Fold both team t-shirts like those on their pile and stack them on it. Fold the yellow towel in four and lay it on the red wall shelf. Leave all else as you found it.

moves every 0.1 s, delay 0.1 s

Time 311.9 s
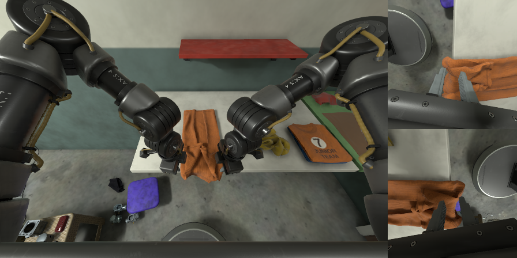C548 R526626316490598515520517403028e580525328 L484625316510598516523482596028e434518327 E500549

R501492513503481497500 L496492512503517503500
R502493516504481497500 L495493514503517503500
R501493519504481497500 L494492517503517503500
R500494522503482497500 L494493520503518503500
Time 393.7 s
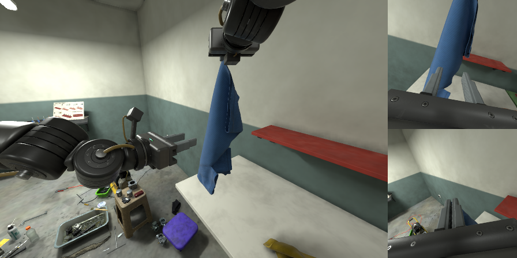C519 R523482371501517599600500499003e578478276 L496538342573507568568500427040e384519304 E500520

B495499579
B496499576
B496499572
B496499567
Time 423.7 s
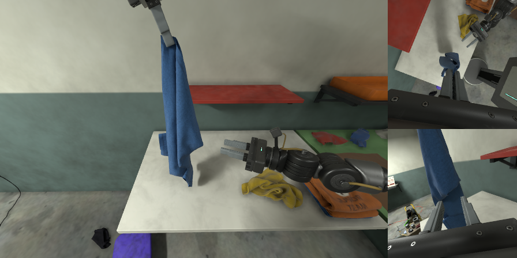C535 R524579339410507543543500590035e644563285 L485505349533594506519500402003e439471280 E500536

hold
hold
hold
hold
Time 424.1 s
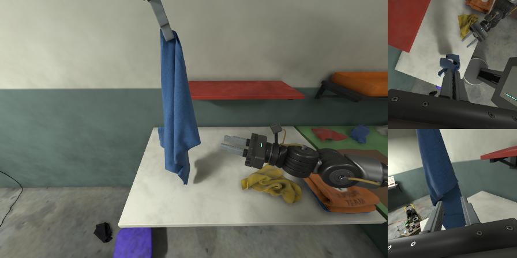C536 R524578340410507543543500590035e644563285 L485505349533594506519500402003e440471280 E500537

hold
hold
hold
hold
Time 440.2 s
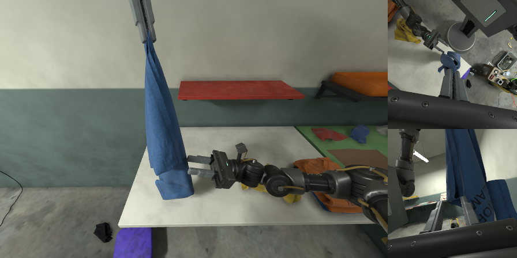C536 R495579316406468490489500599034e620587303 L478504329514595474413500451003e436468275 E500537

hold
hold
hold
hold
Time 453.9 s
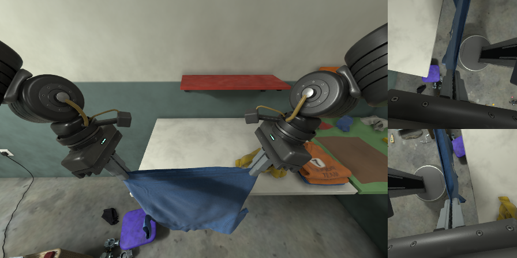C536 R537574306470595500498499600003e619500290 L456575303529596501502500400003e375499285 E500537

hold
hold
hold
B503500500
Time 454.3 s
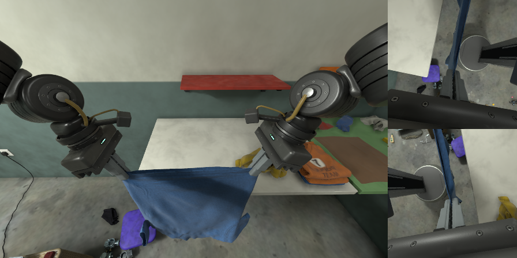C536 R537574306470595500498499600003e619500290 L456575303529596501502500400003e375499285 E500537

B513500501
B529500501
B544500502
B553500502
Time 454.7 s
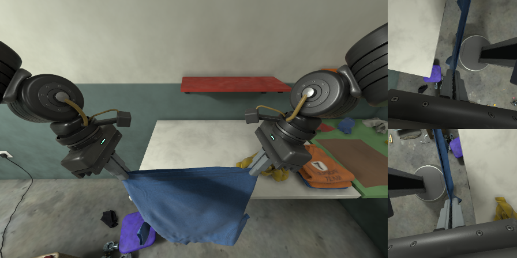C536 R537574306470595501498498600003e619500290 L456574304529596502502501400003e375500285 E500537

B553500503
B546500503
B532500502
B516500501
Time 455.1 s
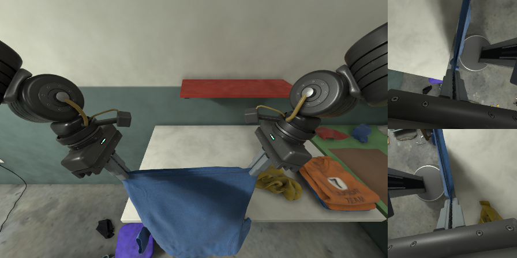C536 R537574305470595499498500600003e619500287 L456575303529596500502500400003e375499282 E500537

hold
hold
hold
hold
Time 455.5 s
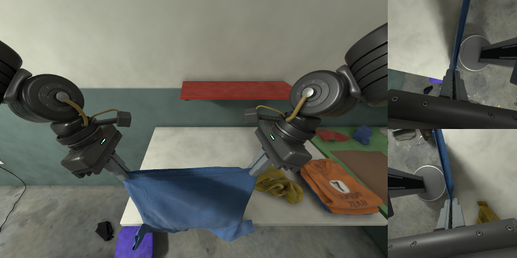C536 R537574306470595500498499600003e619500291 L456575303529596501502500400003e375499286 E500537

hold
hold
hold
R501499505501500500500 L500499506501500500500
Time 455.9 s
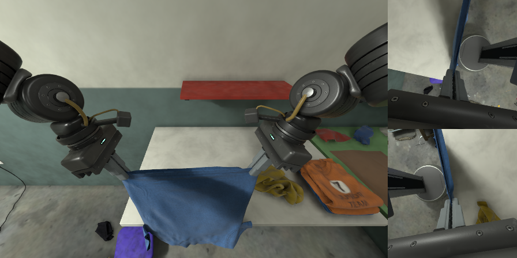C536 R537574306470595500498499600003e619500290 L456575303529596501502500400003e375499285 E500537

R501500514502500500500 L500500515502500500500
R501502524504500500500 L501501526504500500500
R500504530505501500500 L501502532505500500500
R500505532506501500500 L501504534506500500500
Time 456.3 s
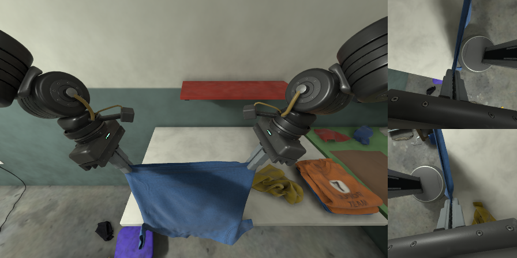C536 R537574310470595502498497600003e619501291 L456575308529596503502503400003e376500287 E500537

R500506531505501500500 L500506534506501500500e507504511
R500507532506501500500 L501507533506501500500e508503511
R500508532506501500500 L501507533506500500500
R499509532506500500500 L500507532506500500500
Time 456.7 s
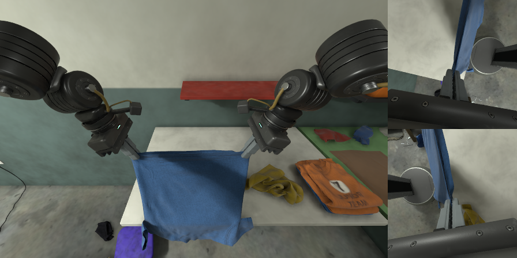C536 R537577324470595510499489599003e617503295 L457577323529595511501511401003e378502291 E500537

R499509531506500500500e492504509 L499508532506500500500
R498510529506500500500 L499510531506500500500
R499512529506501500500 L499513531505500500500
R499514529505501500500 L500514531505500500500
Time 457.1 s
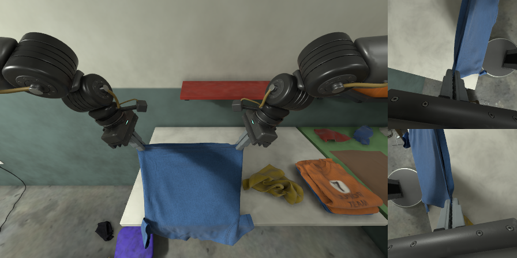C536 R536581336470594517499482598003e614505299 L456581335529594517501518402003e380505296 E500537

R500516530505500500500 L501515531506500500500
R500516529505500500500 L501516529506500500500e506509511
R499517528506500500500 L500516528506500500500
R499517528506500500500 L499517527505499500500
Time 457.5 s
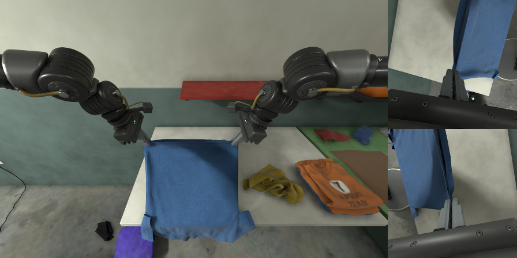C536 R536587347470593522499476597003e612510304 L457587347529593523501524403003e383509301 E500537

R499517528506500500500 L499518526505499500500
R500518528505500500500 L499520526505500500500
R501520527505500500500 L499520525505500500500
R501521525505500500500e496514509 L499521524505500500500
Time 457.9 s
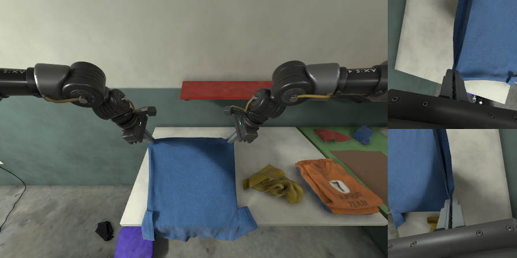C536 R536594358470591529499470595003e609516309 L456594358529591529501531405003e385514305 E500537

R501522523505500500500e496514509 L500521524505500500500
R501522521505500500500e495515509 L500522523505500500500
R502522522505501500500 L499522523505500500500
R502522523505501500500 L499524522505500500500
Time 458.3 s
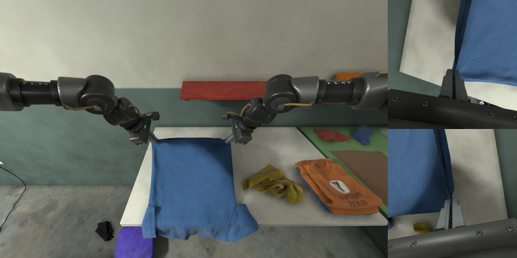C536 R536603368470589534499464593003e607522313 L456603367529589535501536407003e387521310 E500537

R501522524505500500500 L499523523505500500500
R500522523505500500500 L499524523505500500500
R499523522505500500500 L500523523505499500500
R499523521505500500500 L500524522505499500500
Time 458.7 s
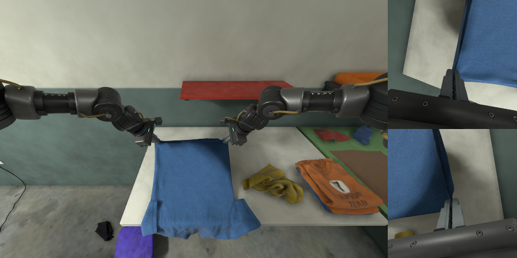C536 R536612377470587539499459591003e605529316 L456612376529587540501542409003e388528314 E500537

R499523520505500501500 L500523521505500500500e509516509
R500523520505500501500 L500524521504500500500
R500525521504500500500 L500524521504500500500
R500525522504500500500 L499524521504500500500
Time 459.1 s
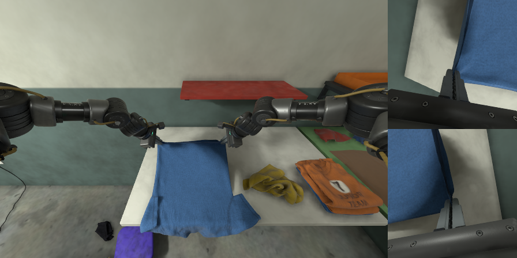C536 R536621385470584544499453588003e603537319 L456622384529585545501547412003e392535317 E500537

R500524522504500500500 L498525522505500500500
R501524521505500500500 L498525521505500500500
R501525521505500500500 L499524519504500500500
R502527520504500500500 L500523518504500500500
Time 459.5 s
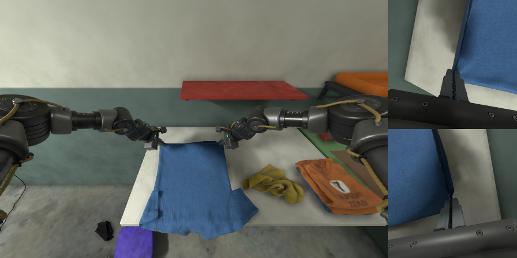C536 R536631393470582549499449586003e600545322 L456631393529582550501552414003e395544320 E500537

R502526521503500500500 L501523519
R501525522503500500500 L500524520503500500500
R500523522503501500500 L498522520
R499518518 L498519517502500500500
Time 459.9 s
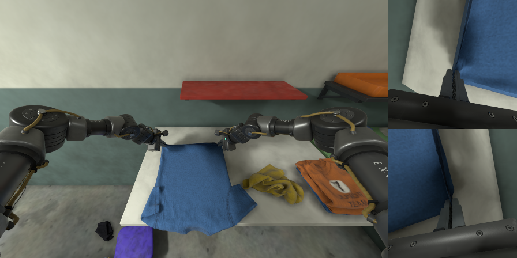C536 R537640401470580551499446584003e595554324 L456639399529580552501554416003e399552323 E500537

R499512512502500500500 L499513512502500500500
L500507506
R500502501501500500500
hold
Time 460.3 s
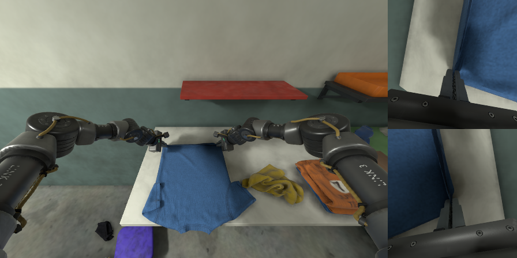C536 R536645406470579553499444583003e590559325 L456645404529579554501556417003e403558324 E500537

hold
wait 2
E500505
E500521
E500541
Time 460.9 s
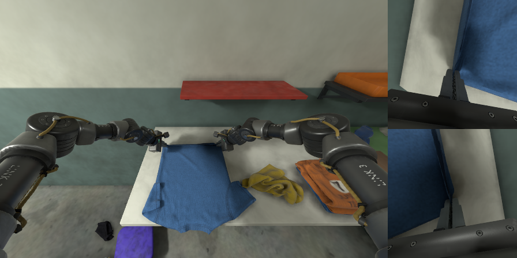C536 R536645406470579553499444583003e590560325 L456645405529579554501556417003e403558324 E500537

E500550
E500539
hold
hold
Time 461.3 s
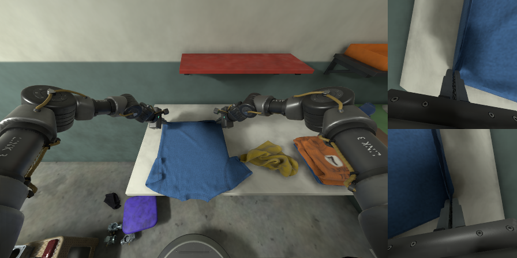C546 R536642408470579553499444583003e590556328 L455642407529579554501556417003e403555326 E500547

hold
hold
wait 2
R500499501500500500514 L500499501500500500506
R500498502500500500519 L500498502500500500519
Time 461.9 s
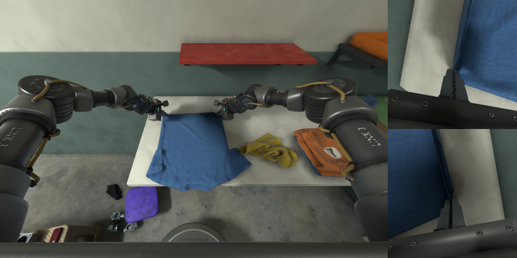C548 R536642409470579553499444583003e590556328 L455641407529579554501556417003e403554327 E500549

R500495504 L500496504
R499493505500500500511 L501494506500500500516
R499490507 L501491508
R499488509 L501488510
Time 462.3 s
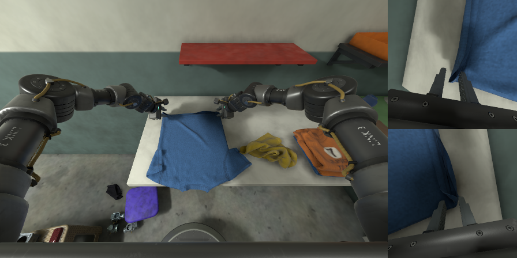C548 R536640410470579553499444583027e590555328 L456640409529579554501556417027e404553327 E500549

R500486512 L500487511
R500487512 L500488511
R501490510 L500490509
R501492506500500500504 L500493506500499500500
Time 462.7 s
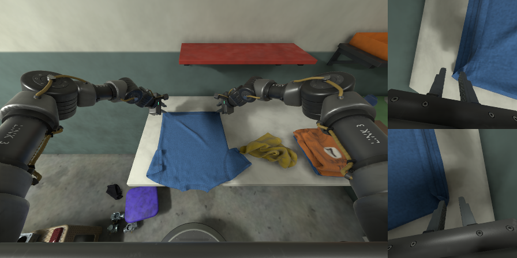C548 R536635415470579553499444583027e587553329 L456635413529579554501556417027e406552328 E500549

R499492497498502503500 L500495502499497499500
R496490489495504505500 L500497499497495497500
R494487479491507509500 L499496498495492494500
R492485474489509511500 L498496498493490493500
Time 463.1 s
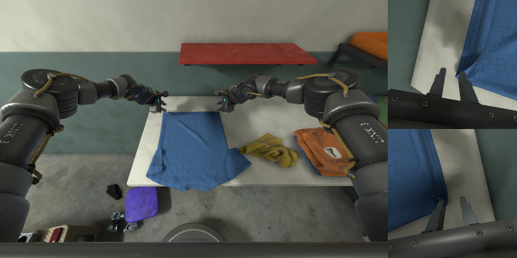C548 R536632414468580552503446584031e588551329 L456634414529580553504555416027e407551328 E500549

R492485471488510512500 L498496498492489492500
R491485472487510513500 L500495499492489492500
R490485472487510513500e516490494 L499496498492488492500
R489486472487510513500e516492494 L499496498492488493500
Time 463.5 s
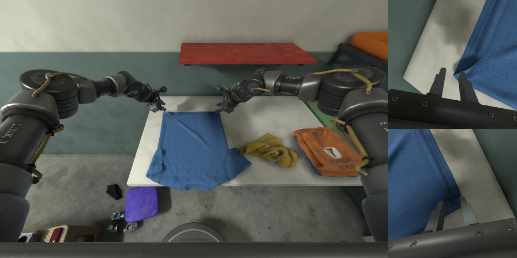C548 R532626402461582543524464590031e595548327 L455632414530582549524543413027e407551328 E500549

R487487471487509512500e516497494 L499497498492489492500
R486488471487509513504e516501494 L499496498492489492500
R486489471487510512500e515503493 L499498497492489492500
R485489471487510513500 L500496497492489492500
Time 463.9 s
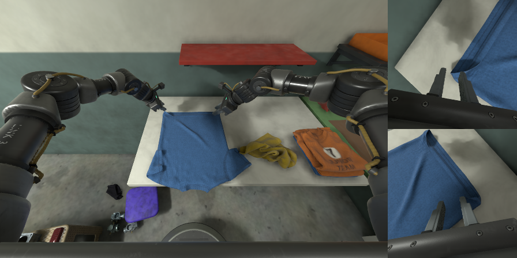C548 R527622391452581535540485590031e601548324 L455632413531584545541530414027e408553328 E500549

R485492471487510512500 L500500495492489493500
R484490473487509513500 L500496498492488492500
R485494472487509513500 L500499497492488492500
R485495471487510513500 L501500498492489492500
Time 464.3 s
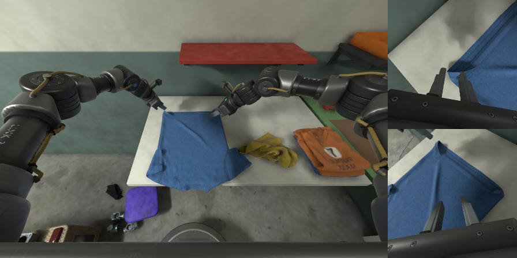C548 R521617380443577528553508585035e607548322 L455629412534585541557516419027e407552328 E500549

R484496471487510512503 L501500498492489493500
R483497471487510512500 L501500498493489493500
R482499468488511510500 L500499498495487495500
R479501463487513508496 L499499499498485497500
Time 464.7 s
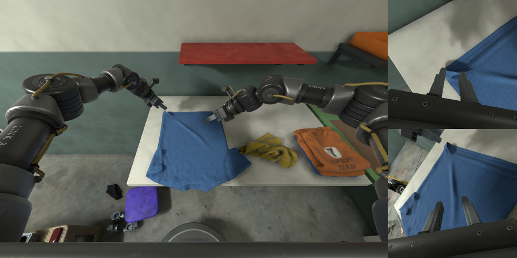C548 R515615369434572524561531573038e611553319 L455630411536585537569502428027e408553328 E500549

R474502460487514506500 L498500500499483499500
R471505459487514505500e489509505 L498501500500483500500
R468506459487514505500e483507508 L499501500500483500500
R467508459486514505500e481510509 L499502500500483500500
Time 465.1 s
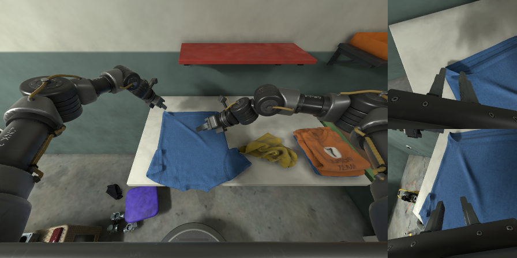C548 R505617354433570524570548554034e611558319 L454630411529585544584500445027e406554328 E500549

R467508459486514505500 L499503500500483500500
R468508460487514505500 L500503500500484500500
R468511462488514504500 L500504499500484500500
R467514463488513504500 L500504499500484500500
